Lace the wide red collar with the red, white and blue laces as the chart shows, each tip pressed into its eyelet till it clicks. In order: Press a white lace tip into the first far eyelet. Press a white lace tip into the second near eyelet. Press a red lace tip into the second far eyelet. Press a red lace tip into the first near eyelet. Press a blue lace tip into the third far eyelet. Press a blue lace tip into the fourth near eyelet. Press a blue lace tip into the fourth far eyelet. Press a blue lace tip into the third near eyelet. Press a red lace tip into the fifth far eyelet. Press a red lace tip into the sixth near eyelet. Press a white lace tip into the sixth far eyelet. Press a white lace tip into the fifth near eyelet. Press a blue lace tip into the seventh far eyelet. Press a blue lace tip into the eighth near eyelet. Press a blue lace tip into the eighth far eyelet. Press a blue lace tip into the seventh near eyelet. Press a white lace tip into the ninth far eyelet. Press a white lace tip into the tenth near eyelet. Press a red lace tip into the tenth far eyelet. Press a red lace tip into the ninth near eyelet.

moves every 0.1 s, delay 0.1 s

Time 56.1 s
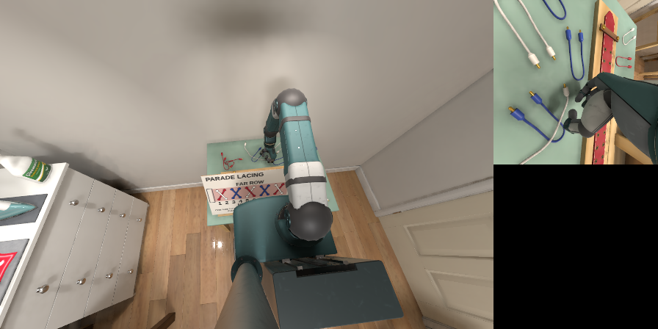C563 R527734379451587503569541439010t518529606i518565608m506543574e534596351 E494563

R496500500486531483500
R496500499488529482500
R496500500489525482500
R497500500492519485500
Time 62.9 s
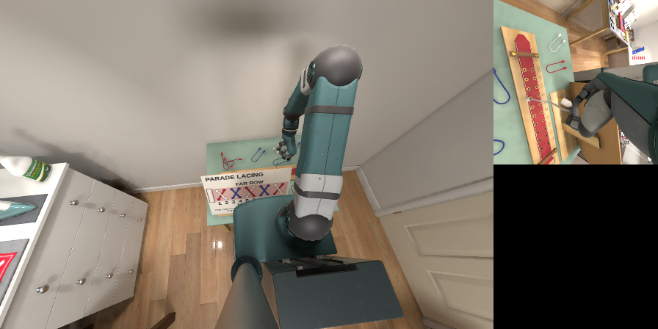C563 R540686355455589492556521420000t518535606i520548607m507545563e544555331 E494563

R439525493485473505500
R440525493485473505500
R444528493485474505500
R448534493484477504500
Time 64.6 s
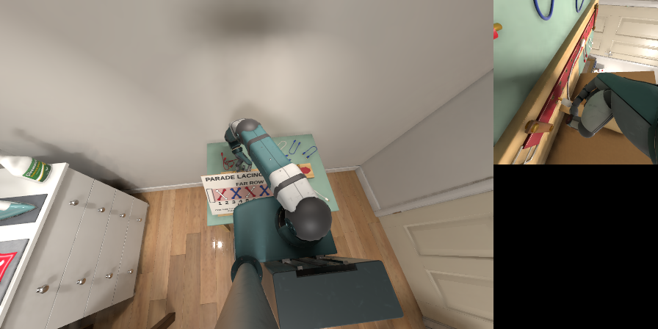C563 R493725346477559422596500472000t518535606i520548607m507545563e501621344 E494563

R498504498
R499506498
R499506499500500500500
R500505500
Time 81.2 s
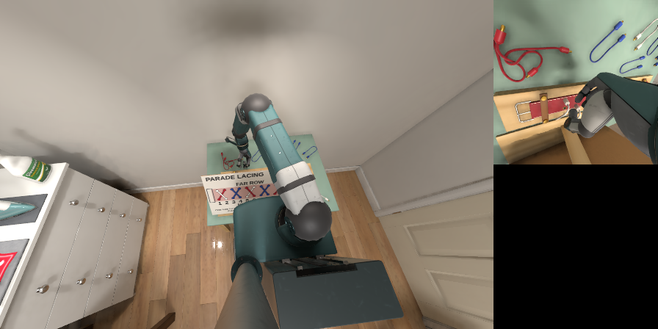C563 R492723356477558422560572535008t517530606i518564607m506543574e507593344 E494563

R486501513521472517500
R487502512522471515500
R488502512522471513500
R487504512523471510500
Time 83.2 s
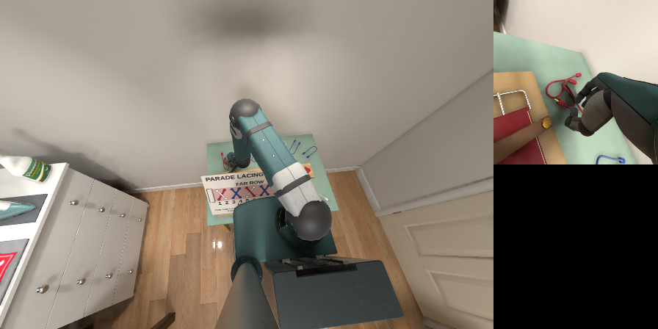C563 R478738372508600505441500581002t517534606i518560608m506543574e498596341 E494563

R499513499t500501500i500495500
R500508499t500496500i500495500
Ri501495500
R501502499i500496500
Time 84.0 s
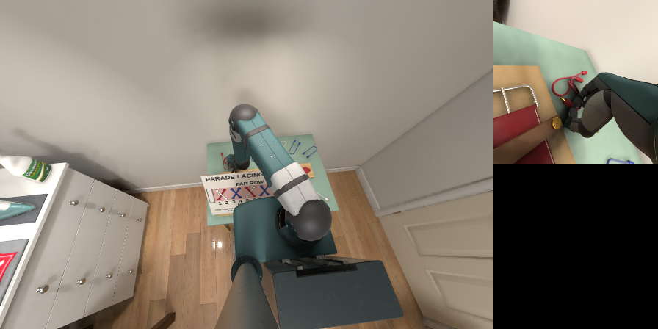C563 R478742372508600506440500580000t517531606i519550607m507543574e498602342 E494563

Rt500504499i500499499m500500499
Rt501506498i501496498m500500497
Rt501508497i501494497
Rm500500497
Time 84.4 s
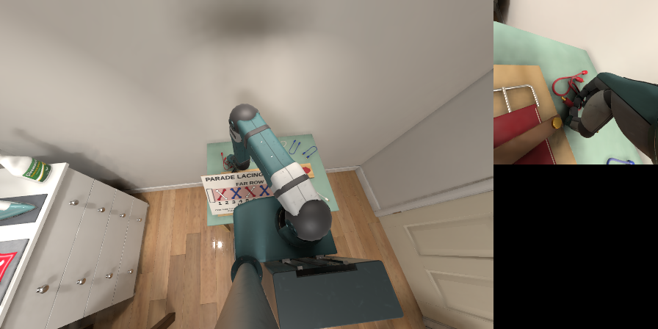C563 R478742372508600506440500580000t518534606i520550606m507543573e498602342 E494563

R501500499t500507498i501493497m500500497
R501499499t500507497m500500497
R501494500i501493496m500500497
R501488500t500505498i501494497m500500497
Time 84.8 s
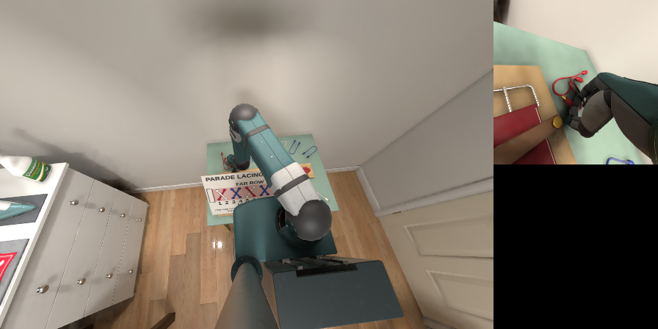C563 R478742371508600506440500580000t518535606i520549607m507543569e498601341 E494563

R500483500t500504499i500496498m500500497
R500481500m500500497
R500484501t500504498i500496497m500501498
hold
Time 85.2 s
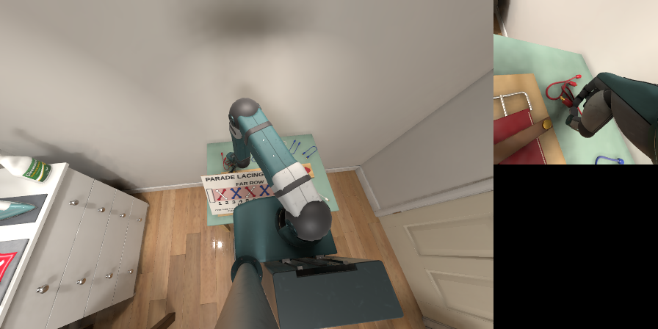C563 R478736371508600506440500580000t518535607i519549608m507543566e498595341 E494563

hold
hold
hold
hold
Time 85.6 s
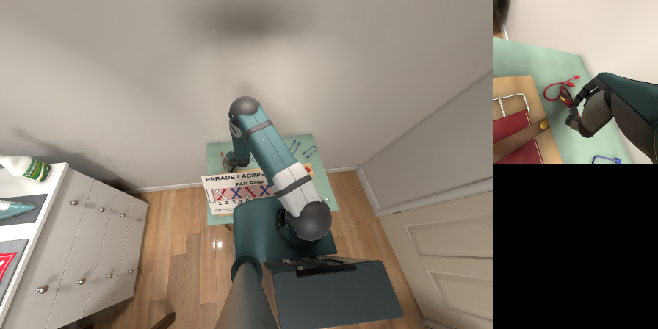C563 R478734371508600506440500580000t518535607i520549608m507544565e498593340 E494563

R500497500
R497485500
R493470501499500500500
R487456507493504500500
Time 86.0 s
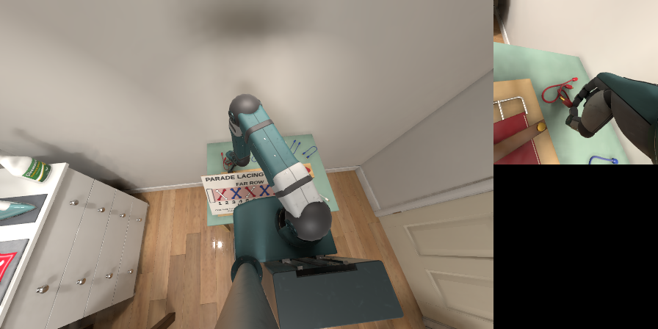C563 R477730371508600505440500580000t518535607i520549608m507544565e499591339 E494563

R481447512486508500500i501495497
R480442514483511500500
R482441512483513499500t500506498
R489439508483514498500t500506497i499494496m500500499
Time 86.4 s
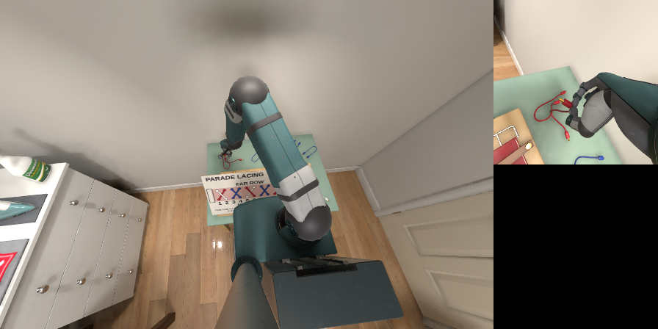C563 R470708375507599486450515585000t518535607i522549608m507544565e501572332 E494563

R495438505483516497500t500507497
R499443502484516497500t500508496i499493495m500501498
R500450501485515496500
R500464500490510497500
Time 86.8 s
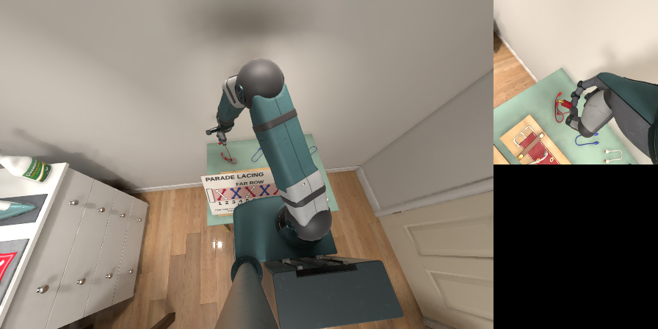C563 R468683376505593463471537588000t518535607i522549607m507545563e506557324 E494563

R500477500t501508496i501492495
R500489500t501507497i501493496
Rt501505498i501495497
Ri501496497m500499501
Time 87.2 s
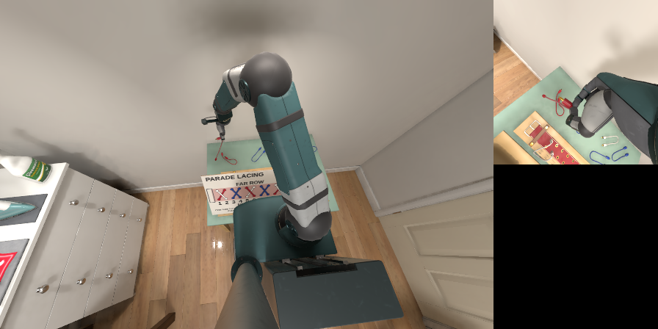C563 R468675376504590457477543587000t518535607i520549608m507545563e508553320 E494563

hold
Rt500505498m500499502
hold
hold
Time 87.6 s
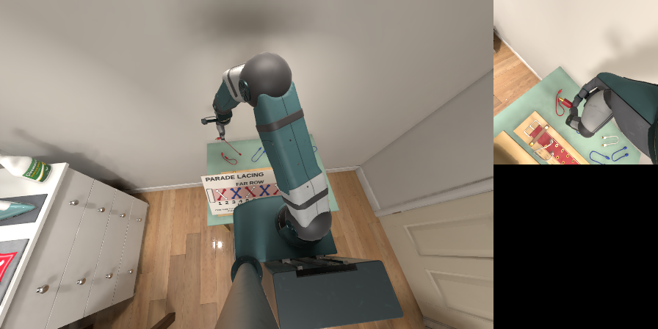C563 R468675376504590457477543587000t518535607i520549608m507544564e508553320 E494563

hold
hold
hold
hold
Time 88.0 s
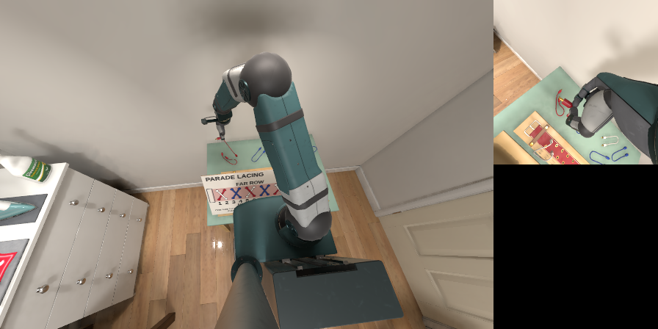C563 R468675376504590457477543587000t518535607i520549608m507544565e508553320 E494563

hold
hold
hold
hold
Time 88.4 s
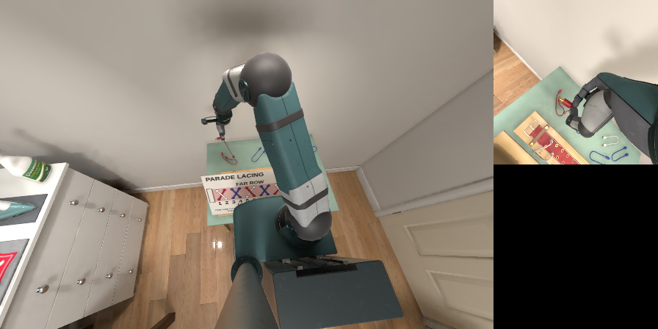C563 R468675376504590457477543587000t518535607i520549607m507544565e508553320 E494563

hold
hold
hold
hold
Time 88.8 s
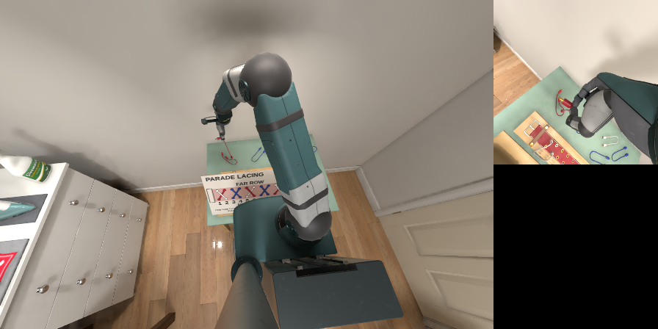C563 R468675376504590457477543587000t518535607i520549607m507544565e508553320 E494563

hold
hold
hold
hold
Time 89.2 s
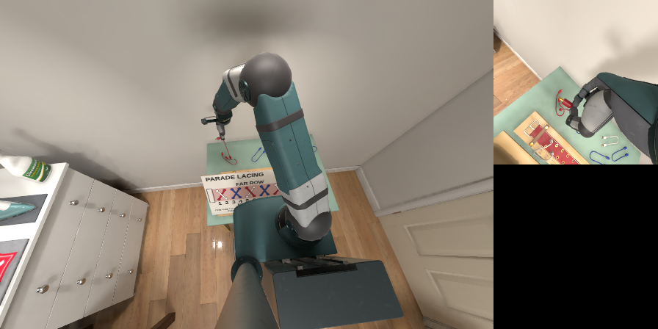C563 R468675376504590457477543587000t517535607i520549607m507544565e508553320 E494563

hold
hold
hold
hold
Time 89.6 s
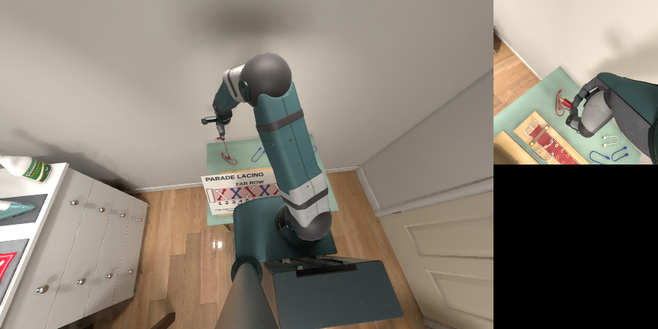C563 R468675376504590457477543587000t517535607i520549607m507544565e508553320 E494563

hold
hold
hold
hold
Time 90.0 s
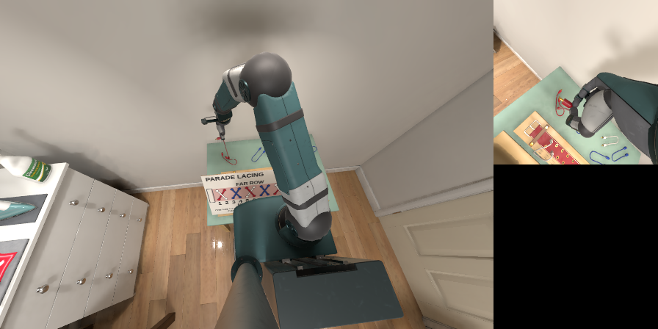C563 R468675376504590457477543587000t517535607i520549607m507544565e508553320 E494563

hold
hold
hold
hold
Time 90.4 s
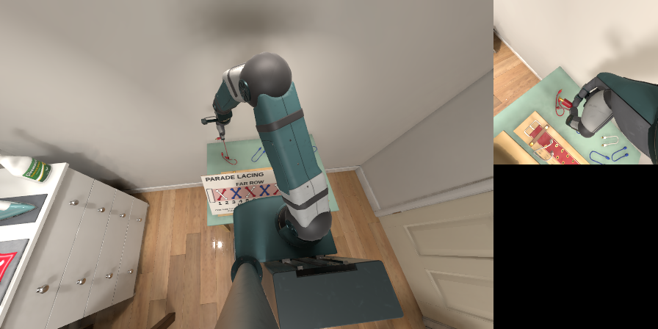C563 R468675376504590457477543587000t517535607i520549607m507544565e508553320 E494563

hold
hold
hold
hold
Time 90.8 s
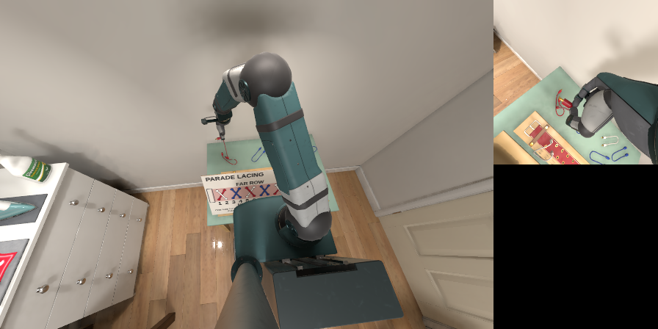C563 R468675376504590457477543587000t517535607i520549607m507544565e508553320 E494563

R503504499500501500500
R508509497499503500500
R516510495494509498500
R524507494489516496500
R534504493486522495500
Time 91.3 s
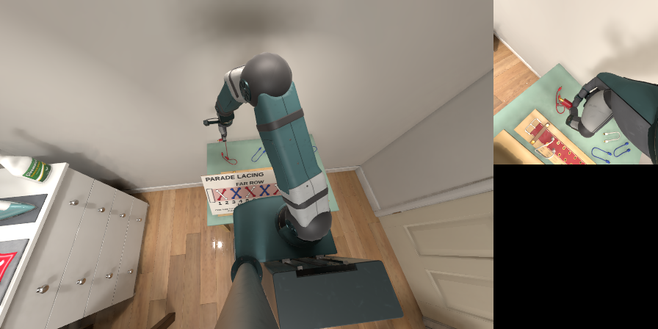C563 R471677375502589454482546587000t517535607i520549607m507544565e509553322 E494563

R544502490486525494500
R555500488486527494500i501495497
R564500487486530494500t501506497i501494497m500500499
R574500485486533494500t501507496i500494496m500501499
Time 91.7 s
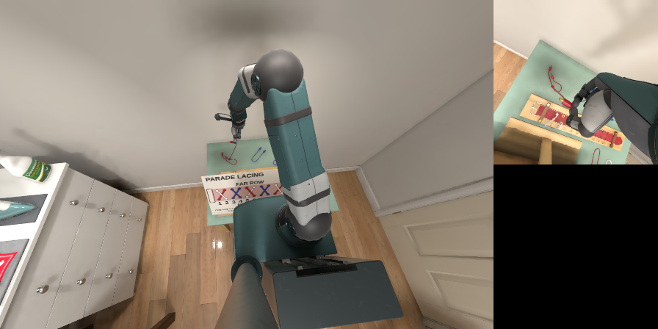C563 R488678370489578439516562577000t517535607i521549607m507544565e516553325 E494563

R582499483485536494500t501508496i499493496
R581499482485537494500t501509495i501493495m500501499
R574500482485537494500
R563500484484535494500
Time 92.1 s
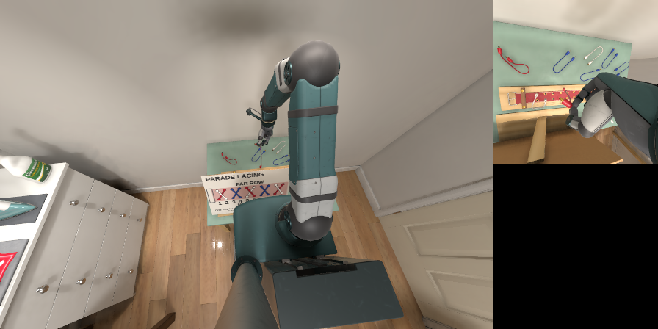C563 R520677363463567436554572544000t517535607i520548607m507545564e533551327 E494563

R553500486484533494500
R542500489484529494500
R533501492484526494500
R523508494483522494500
